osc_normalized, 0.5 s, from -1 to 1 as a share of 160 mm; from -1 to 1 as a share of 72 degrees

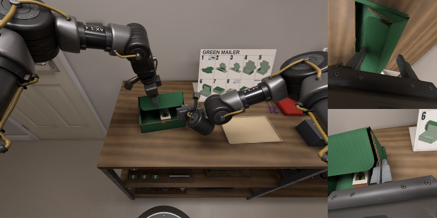R 603 -95 112, 86 18 -48, 22 -97 2, 2. L 606 45 174, 19 -13 -97, 96 23 16, 76. Base. Head 0 49. Camera 128 0 627, 66 0 -75, 0 -100 0

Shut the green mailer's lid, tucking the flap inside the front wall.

[0.000, 0.000, 0.000, 0.000, 0.000, 0.000, 0.99, -0.088, -0.023, 0.063, -0.033, 0.149, -0.027, -0.37, 0.000, 0.000, 0.000, 0.000, 0.000]
